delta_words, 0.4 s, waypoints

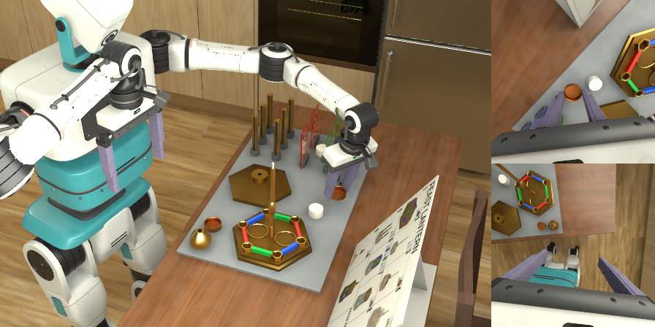R -237 829 1067, 0 100 0, -57 0 -82, 128. L 224 1052 1262, -12 97 20, -87 0 -50, 44. Base. Camera 1997, -1 61 79, 100 1 0

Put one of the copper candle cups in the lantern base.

R right 0 L left 60 up 5 near 59 ccw 27 close 4 B500500500
